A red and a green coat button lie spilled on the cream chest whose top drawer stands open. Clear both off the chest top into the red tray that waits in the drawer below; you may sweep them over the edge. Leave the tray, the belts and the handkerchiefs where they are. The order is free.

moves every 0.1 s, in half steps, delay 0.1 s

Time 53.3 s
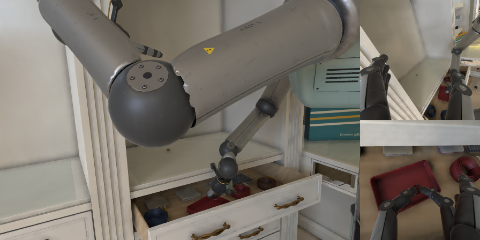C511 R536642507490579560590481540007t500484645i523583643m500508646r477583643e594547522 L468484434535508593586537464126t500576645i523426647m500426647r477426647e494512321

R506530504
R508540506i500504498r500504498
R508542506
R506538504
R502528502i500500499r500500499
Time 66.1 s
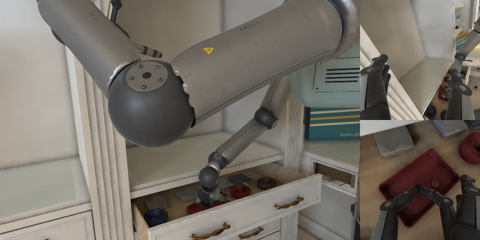C511 R525652504503580560598487513003t500485645i523587641m500506646r477587641e587556506 L468484434535508593586536464126t500576645i523426647m500426647r477426647e494512321

R506510500t500501499i500502498m500499499r500502498
R510500500t500495500i500510493m500509501r500510493
R510496502t500491500i500513491m500516501r500513491
R510496502t500490500i500513490m500515501r500513490
Rt500493500
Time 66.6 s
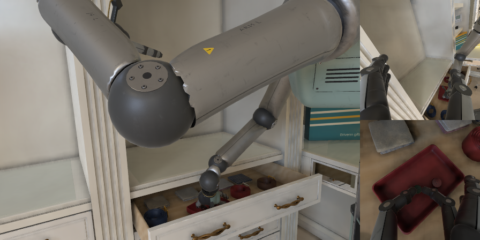C511 R526654504503580560598487513013t500482645i523595636m500513646r477595636e587556506 L468484434535508593586537464126t500576645i523426647m500426647r477426647e494512321

hold
Rm500502500
hold
R502494500
R504472498
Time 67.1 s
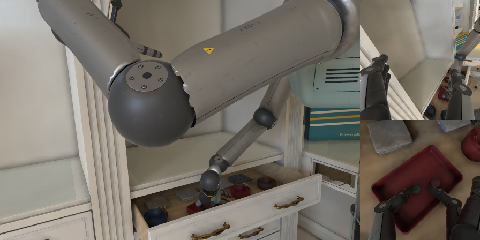C511 R527654504503580560598487513030t500475645i523602629m500523647r477602629e588556506 L468484434535508593586536464126t500576645i523426647m500426647r477426647e494512321

R506448494t500498500m500502500
R508424492t500494500m500506500
R508406494t500491500m500509500
R508396494502496500500t500489500m500511500e548500511
R508394498502488502500t500488500m500511500e544494517
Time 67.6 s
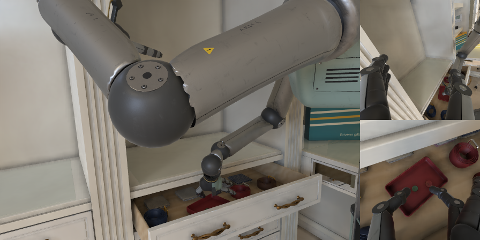C511 R528633502502580559598487515046t500468645i523602629m500531647r477602629e599556510 L468484434535508593586537464126t500576645i523426647m500426647r477426647e494513321

R506394502502478502500t500488500m500512500e542488523
R502392508504470504500t500487500m500512500
R502396514504468504500t500487500m500512500
R500404518502470502500t500487500m500512500
R498420518502476502500t500488500m500512500
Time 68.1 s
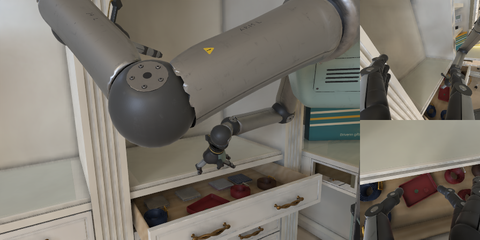C511 R527605504484580558592490539081t500451645i523602629m500549647r477602629e611551516 L468484434535508593586536464126t500576645i523426647m500426647r477426647e494512321

R498438516502484502500t500488500m500511500
R500468510502492500500t500488500m500511500
R500488504t500487500m500511500
Rt500487500m500512500
Rt500487499m500511499
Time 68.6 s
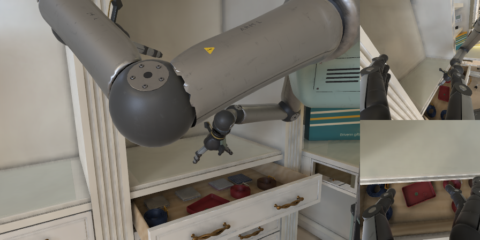C511 R526597506480579557588490546117t500433645i523602629m500567647r477602629e615551517 L468484434535508593586536464126t500576645i523426647m500426647r477426647e494512321

Rt500491500
Rt500495500m500503500
Rt500499500
hold
hold
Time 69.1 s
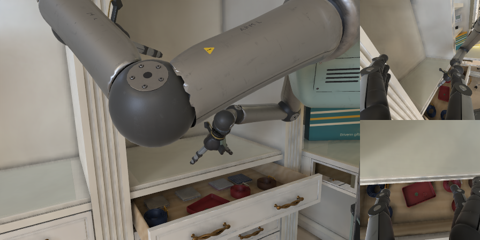C511 R527597506480579557588490546126t500425645i523602629m500574647r477602629e615551517 L468484434535508593586537464126t500576645i523426647m500426647r477426647e494512321

hold
hold
hold
hold
hold
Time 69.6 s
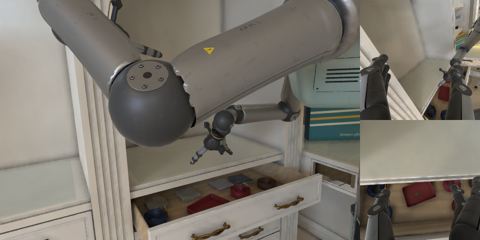C511 R527597506480579557588490546126t500425645i523602629m500574647r477602629e615551517 L468484434535508593586536464126t500576645i523426647m500426647r477426647e494512321

done
